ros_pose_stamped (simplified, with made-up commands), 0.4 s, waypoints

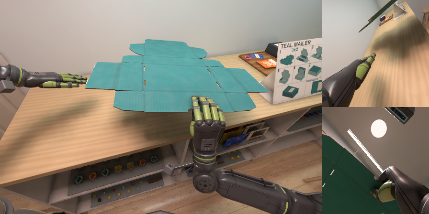R 403 -20 1107, 91 25 32, -31 -6 95, 0, tips 15 39 124, 20 51 126, 4 50 126, -12 49 121, -27 49 109. L 433 472 1003, 10 -8 -99, -86 49 -13, 28, tips 56 -104 75, 26 -141 101, 5 -153 103, -18 -145 97, -40 -121 88. Base. Head 12 46. Camera 100 18 1381, 68 14 -72, 20 -98 0
right_pose: {position: {x: 0.4028, y: -0.0202, z: 1.1074}, orientation: {x: 0.348, y: 0.470, z: 0.639, w: 0.500}}
right_gripper: {position: 0.0000}
right_thumb: {thumb_x: 0.0152, thumb_y: 0.0386, thumb_z: 0.1237}
right_index: {index_x: 0.0202, index_y: 0.0510, index_z: 0.1258}
right_middle: {middle_x: 0.0044, middle_y: 0.0495, middle_z: 0.1256}
right_ring: {ring_x: -0.0120, ring_y: 0.0487, ring_z: 0.1215}
right_little: {little_x: -0.0275, little_y: 0.0489, little_z: 0.1092}
left_pose: {position: {x: 0.4332, y: 0.4720, z: 1.0029}, orientation: {x: -0.502, y: 0.862, z: -0.062, w: 0.023}}
left_gripper: {position: 0.0281}
left_thumb: {thumb_x: 0.0558, thumb_y: -0.1038, thumb_z: 0.0746}
left_index: {index_x: 0.0263, index_y: -0.1406, index_z: 0.1007}
left_middle: {middle_x: 0.0047, middle_y: -0.1533, middle_z: 0.1027}
left_ring: {ring_x: -0.0175, ring_y: -0.1447, ring_z: 0.0974}
left_little: {little_x: -0.0395, little_y: -0.1206, little_z: 0.0882}
base: {forward: 0.0000, left: 0.0000, turn_left: 0.000}
head: {pan: 0.201, tilt: 0.801}

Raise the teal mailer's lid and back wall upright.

right_pose: {position: {x: 0.3790, y: -0.0176, z: 1.0199}, orientation: {x: 0.305, y: 0.508, z: 0.666, w: 0.454}}
right_gripper: {position: 0.0005}
right_thumb: {thumb_x: 0.0163, thumb_y: 0.0696, thumb_z: 0.1079}
right_index: {index_x: 0.0192, index_y: 0.0300, index_z: 0.1157}
right_middle: {middle_x: 0.0048, middle_y: 0.0416, middle_z: 0.1214}
right_ring: {ring_x: -0.0121, ring_y: 0.0466, ring_z: 0.1201}
right_little: {little_x: -0.0275, little_y: 0.0479, little_z: 0.1092}
left_pose: {position: {x: 0.5160, y: 0.4504, z: 0.8742}, orientation: {x: -0.330, y: 0.937, z: -0.106, w: 0.033}}
left_gripper: {position: 0.0282}
left_thumb: {thumb_x: 0.0557, thumb_y: -0.1036, thumb_z: 0.0755}
left_index: {index_x: 0.0269, index_y: -0.1440, index_z: 0.0963}
left_middle: {middle_x: 0.0048, middle_y: -0.1538, middle_z: 0.1023}
left_ring: {ring_x: -0.0180, ring_y: -0.1456, ring_z: 0.0969}
left_little: {little_x: -0.0401, little_y: -0.1227, little_z: 0.0853}
base: {forward: 0.0001, left: -0.0001, turn_left: 0.000}
head: {pan: 0.200, tilt: 0.800}
